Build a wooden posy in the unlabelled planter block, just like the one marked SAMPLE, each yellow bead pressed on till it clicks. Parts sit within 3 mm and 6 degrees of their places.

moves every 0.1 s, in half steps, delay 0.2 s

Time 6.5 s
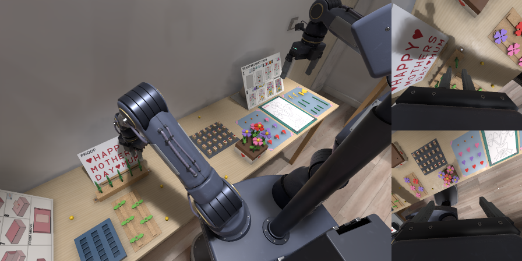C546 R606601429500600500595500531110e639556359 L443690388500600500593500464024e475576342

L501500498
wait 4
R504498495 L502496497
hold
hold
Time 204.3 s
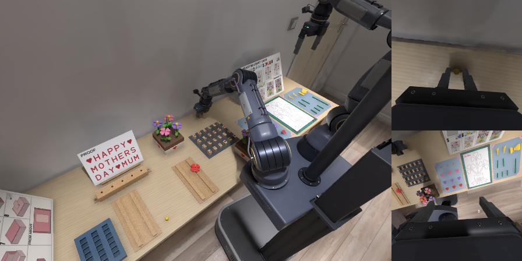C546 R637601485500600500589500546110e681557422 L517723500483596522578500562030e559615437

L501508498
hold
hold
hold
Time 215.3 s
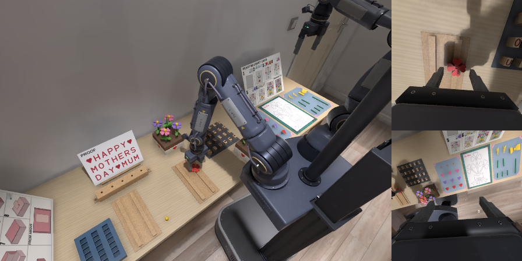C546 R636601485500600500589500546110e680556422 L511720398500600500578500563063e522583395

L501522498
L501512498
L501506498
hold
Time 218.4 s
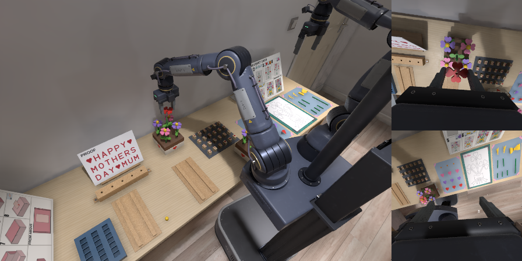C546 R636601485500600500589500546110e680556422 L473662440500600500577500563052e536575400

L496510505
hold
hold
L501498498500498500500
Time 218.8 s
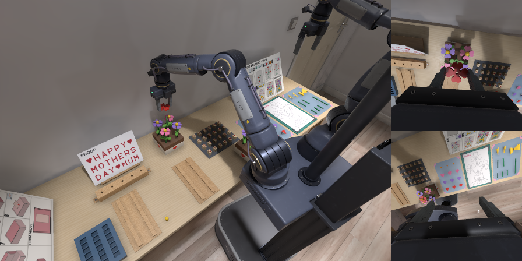C546 R636601485500600500589500546110e681556422 L470662444500600500577500563052e533579403

hold
hold
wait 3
L506520492
L510542487
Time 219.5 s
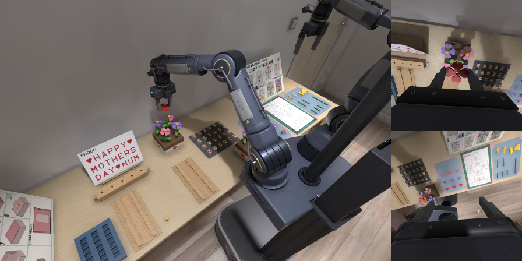C546 R636601485500600500589500546110e681556422 L470662444500600500577500564052e533579403

L511552486
L509548489
L506538492
L504524495
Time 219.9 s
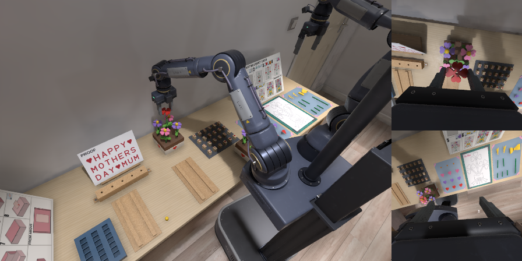C546 R636601485500600500589500546110e681556422 L471669442500600500577500564052e533580403

L501516498
L503514500
L503514500
L501512498e501508511
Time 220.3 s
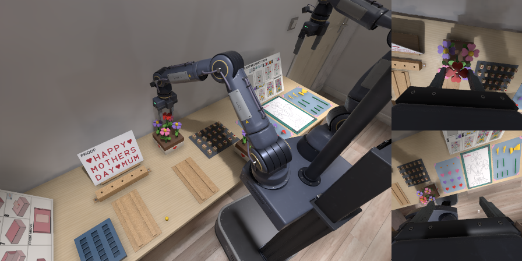C546 R636601485500600500589500546110e681556422 L472675441500600500577500564052e532581404

hold
hold
L501498498
hold
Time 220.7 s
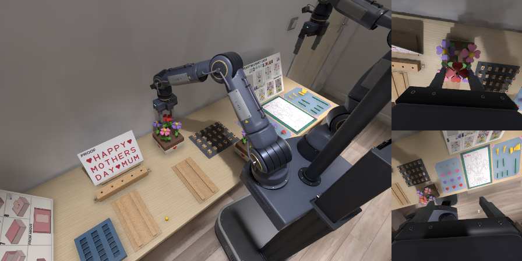C546 R636601485500600500589500546110e681556422 L472678441500600500577500564052e532583406

L501498498500500500514
L501498498500500500511
hold
hold
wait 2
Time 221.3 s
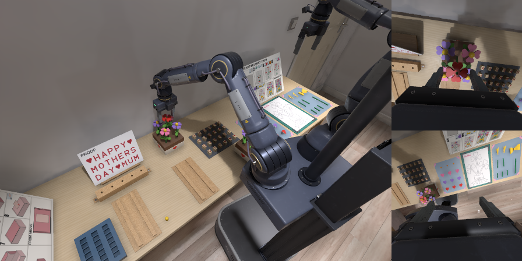C546 R636601485500600500589500546110e681556422 L472678441500600500577500564063e532583406

L501496498
L502476497
L503456490
L506462454
L507488412
L509514391
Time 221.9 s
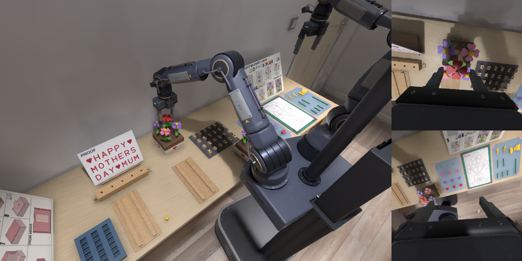C546 R636601485500600500589500546110e681556422 L472675441500600500577500564063e533581404

L510526386500502500500
L510534389
L510536389
L512538387
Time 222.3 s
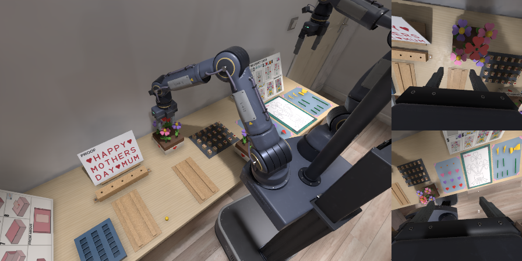C546 R636601485500600500589500546110e681556422 L473675421500600500577500564063e533573393

L512538387e487492462
L512538387
L510536389
L511536392
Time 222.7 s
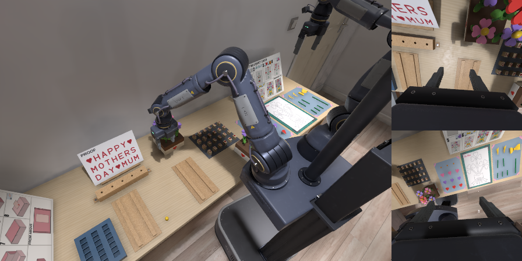C546 R636601485500600500589500546110e680556422 L475683398500600500577500563063e530570384

L511538392
L510538389
L510536389
L509536391
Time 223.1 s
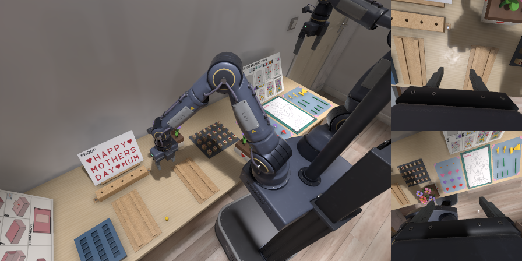C546 R636601485500600500589500546110e680556422 L477691376500600500577500563063e526571375

L511538392499502502500
L511544392
L511550397
L510558409500500500500
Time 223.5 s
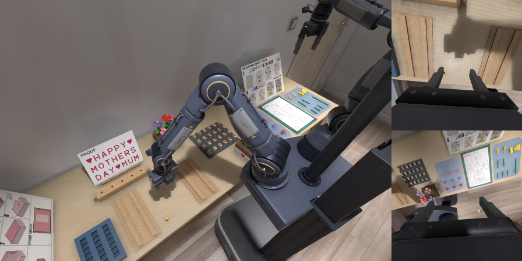C546 R636601485500600500589500546110e680556422 L479699354500600500578500563063e519574365

L507562429e458550460
L506556456
L503542482
L501524496
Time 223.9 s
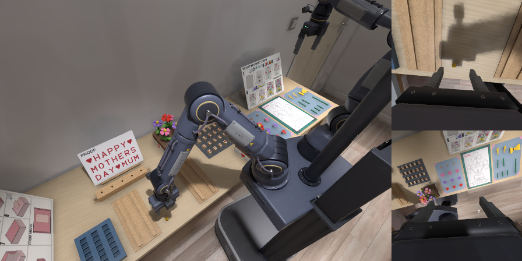C546 R636601485500600500589500546110e680556422 L480711335500600500578500562063e510583354

L503512500
hold
hold
hold
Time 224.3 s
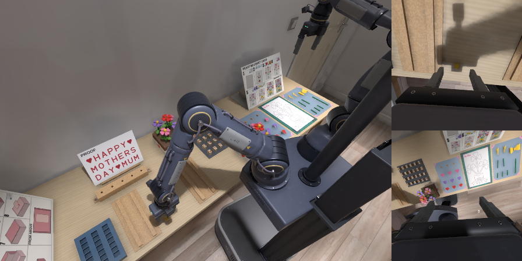C546 R636601485500600500589500546110e680556422 L480718333500600500578500562063e507588352

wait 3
L501512498500500500466
L501526498
L501534498
L501534498
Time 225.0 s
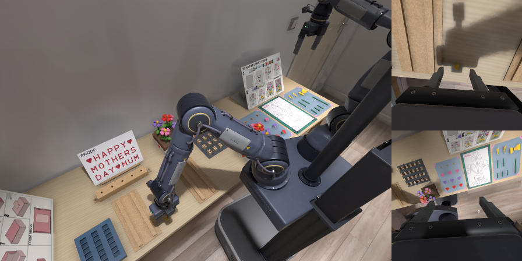C546 R636601485500600500589500546110e680556422 L480719333500600500578500562063e506588352

L501530498
L503524500
L503514500
L501506498
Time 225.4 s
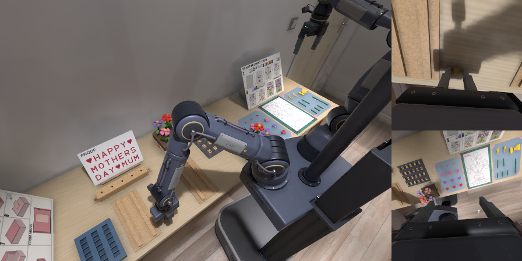C546 R636601485500600500589500546110e680557422 L480726333500600500578500562029e503594350

hold
hold
hold
L503498500500500500471
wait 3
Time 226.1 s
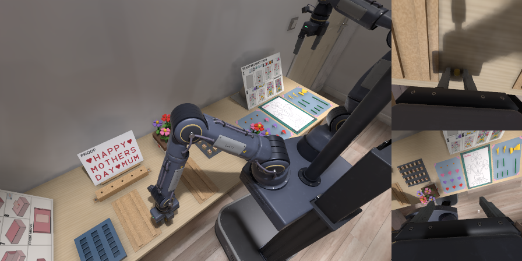C546 R636601485500600500589500546110e680556422 L480728333500600500578500562029e502596350

hold
hold
L501488506
L500470513
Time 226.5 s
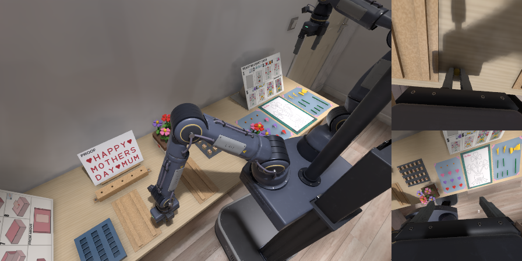C546 R636601485500600500589500546110e680556422 L480728333500600500578500562015e502596350

L499450537
L497442569
L494438596
L493440603
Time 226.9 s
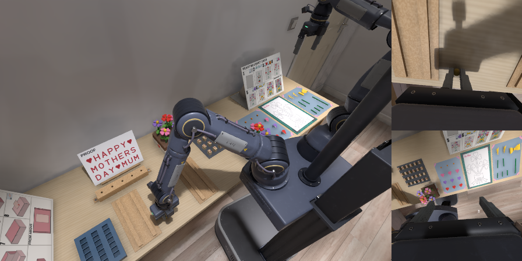C546 R636601485500600500589500546110e680556422 L480723336500600500578500563015e504591353

L493442601501500498500
L493442603e543466572
L491442602e544470567
L493444603e545472560
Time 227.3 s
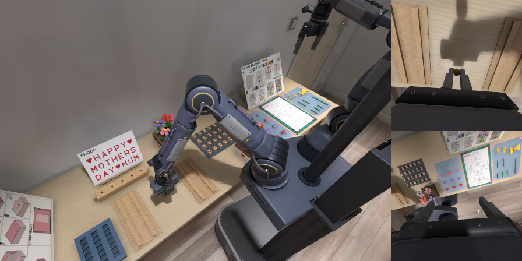C546 R636601485500600500589500546110e680556422 L478710356500600500578500562015e512582368

L493442603
L493442603
L491442602
L491444602
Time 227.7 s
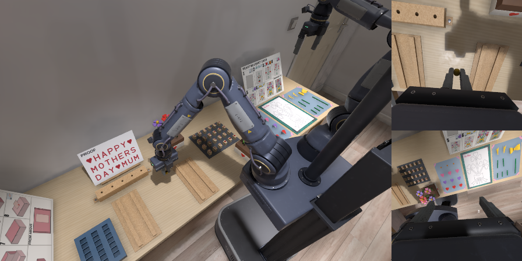C546 R636601485500600500589500546110e680556422 L477699377500600500578500562015e521576380

L493444603
L491444602
L491444602e527502541
L491442602e525508542
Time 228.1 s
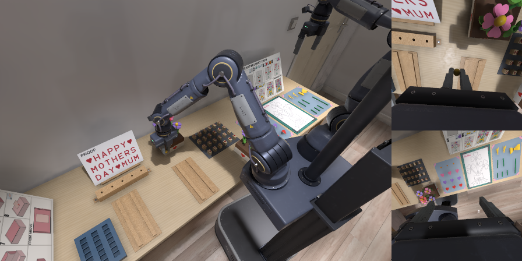C546 R636601485500600500589500546110e680556422 L475687399500600500578500563015e529573388

L493442601
L493444603
L493448603
L494456596
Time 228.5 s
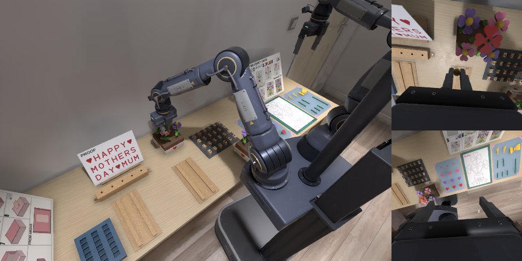C546 R636601485500600500589500546110e680557422 L473676420500600500578500562015e534574396

L494472576
L496496548
L500512520
L501512506
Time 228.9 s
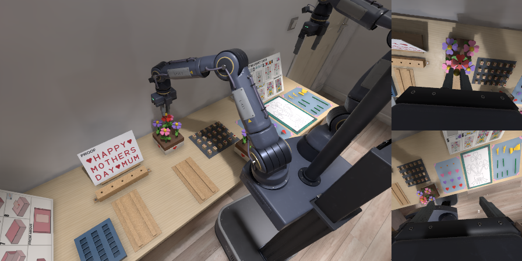C546 R636601485500600500589500546110e680557422 L471667440500600500578500562015e535579404

L500506500
hold
hold
hold
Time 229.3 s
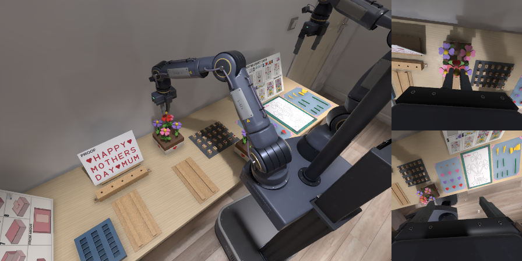C546 R636601485500600500589500546110e681557422 L471669443500600500578500562015e534581406

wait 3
L502500497
L504504495
L504508495
L504508495
L504510495
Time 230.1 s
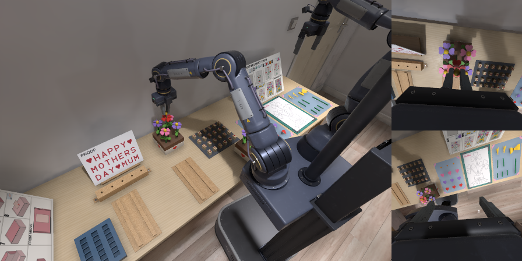C546 R636601485500600500589500546110e681557422 L471670442500600500578500562015e534581406

L504510495
L502510497
L502510497
L501510498
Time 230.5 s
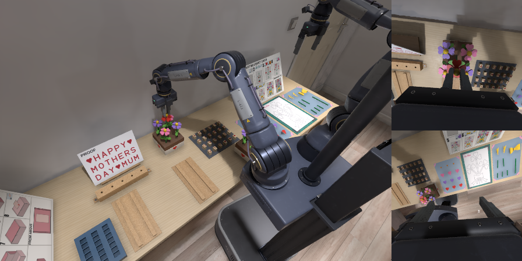C546 R636601485500600500589500546110e680557422 L472672442500600500578500562015e534581406

L501510498
L501510498
L501510498
L501508498
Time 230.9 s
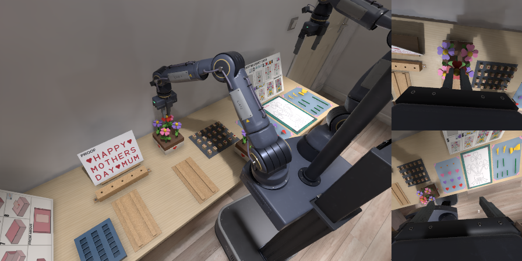C546 R636601485500600500589500546110e681557422 L472674442500600500578500562015e533582406

hold
hold
L502500497
L502498497
hold
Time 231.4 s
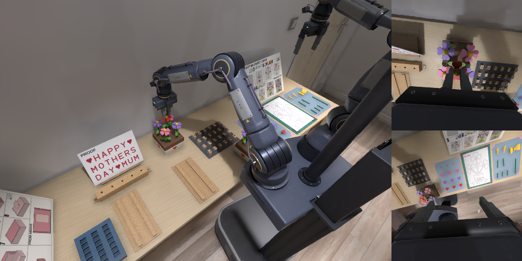C546 R637601485500600500589500546110e680556422 L472675442500600500578500562015e533583406

hold
L503498500500500500540
L503498500500500500540
L501498498500500500540
L501498498500500500540
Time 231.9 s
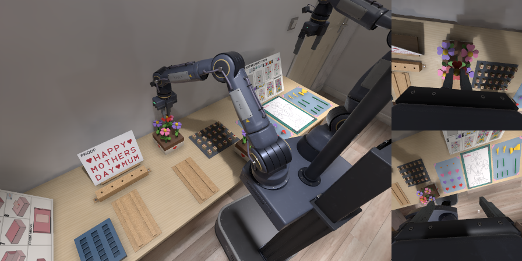C546 R636601485500600500589500546110e680557422 L472675442500600500578500562015e533582406

L501498498500500500540
L501498498500500500540
L501498498500500500538
hold
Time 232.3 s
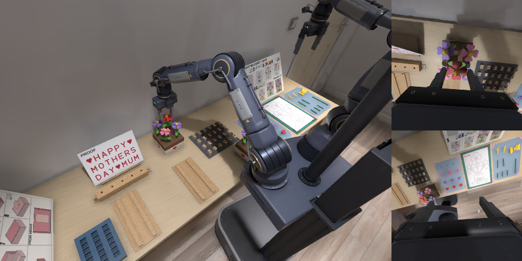C546 R636601485500600500589500546110e681557422 L472675442500600500578500562052e533582406

hold
hold
hold
hold
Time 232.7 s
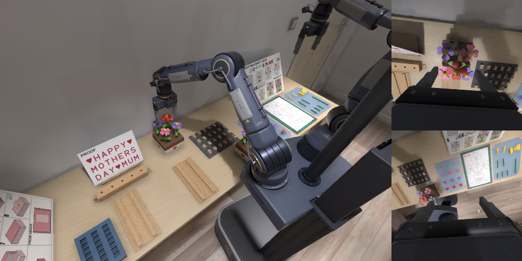C546 R636601485500600500589500546110e681557422 L472675442500600500578500562090e533582406

L502488497
L504470495
L517448485e522470484
L536430470e540448468
L554422456e551434451
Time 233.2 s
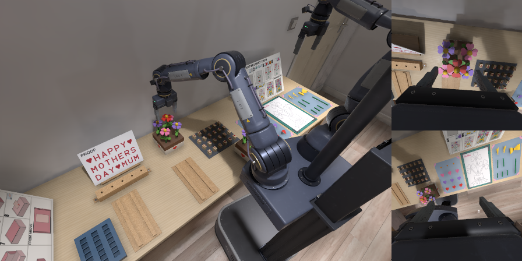C546 R636601485500600500589500546110e681557422 L472671441500600500578500562090e534581406

L562422449e553434438
L562426449
L562426449
L561426451
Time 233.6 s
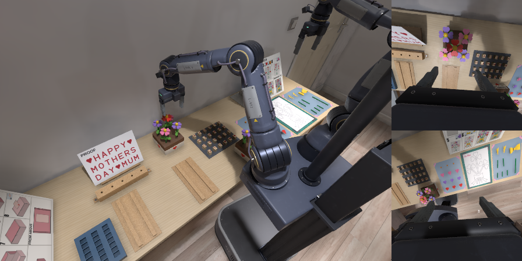C546 R637601485500600500589500546110e681556422 L483656433500600500578500562090e543569396

L556432455
L545444462
L533460470
L520476480
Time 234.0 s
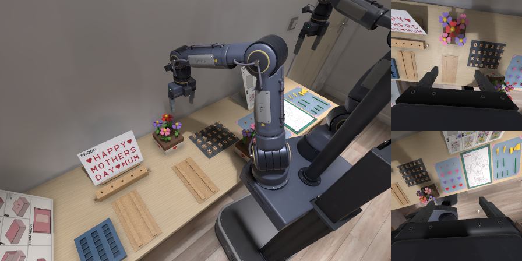C546 R636601485500600500589500546110e680556422 L493643424500600500578500562090e552559379

L513486490
hold
L502496497
hold
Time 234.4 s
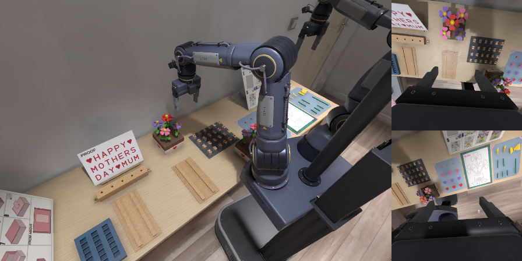C546 R636601485500600500589500546110e680556422 L498638420500600500578500562090e554556370

hold
hold
hold
hold
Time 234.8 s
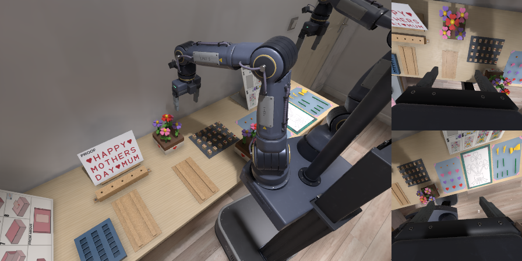C546 R636601485500600500589500546110e680556422 L498637420500600500578500562090e554556370

hold
hold
hold
hold
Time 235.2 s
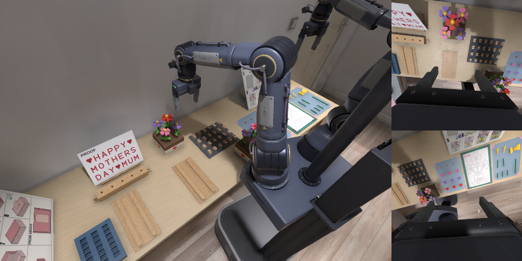C546 R636601485500600500589500546110e680556422 L498637420500600500578500562090e554556370

done
